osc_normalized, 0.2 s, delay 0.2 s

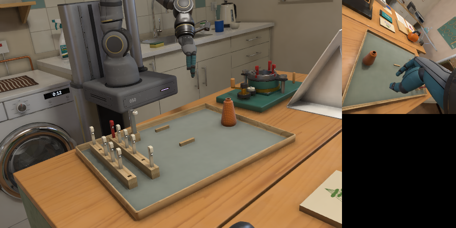R 405 50 1024, -2 4 -100, 73 -69 -4, 13, tips 12 22 105, 13 57 105, 5 36 62. Base. Camera 1102 -629 1264, -72 59 -36, 66 75 -9

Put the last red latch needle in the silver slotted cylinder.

[-0.028, -0.140, -0.008, -0.008, 0.008, -0.353, 0.66, 0.001, -0.007, 0.000, 0.000, 0.000, 0.000, 0.000, 0.000, 0.000, 0.000, 0.000, 0.000]
